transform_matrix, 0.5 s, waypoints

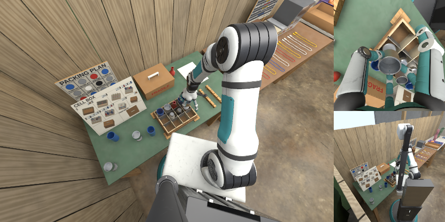R 485 165 157, 0 0 -100, -56 83 0, 48, tips 0 -32 146, 89 -29 145, 19 27 146, -18 26 146, -89 -29 145. Base. Camera 2 203 965, 41 10 -90, 24 -97 0
matrix: -0.827 -0.562 -0.001 0.485 -0.562 0.827 0.003 0.165 -0.001 0.003 -1.000 0.157; gripper: 0.048; thumb: 0.000 -0.032 0.146; index: 0.089 -0.029 0.145; middle: 0.019 0.027 0.146; ring: -0.018 0.026 0.146; little: -0.089 -0.029 0.145
base: 0.000 0.000 0.000

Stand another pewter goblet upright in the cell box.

matrix: -0.827 -0.562 -0.001 0.488 -0.562 0.827 0.003 0.165 -0.001 0.003 -1.000 0.144; gripper: 0.034; thumb: 0.000 -0.019 0.141; index: 0.090 -0.029 0.145; middle: 0.011 0.018 0.142; ring: -0.010 0.017 0.142
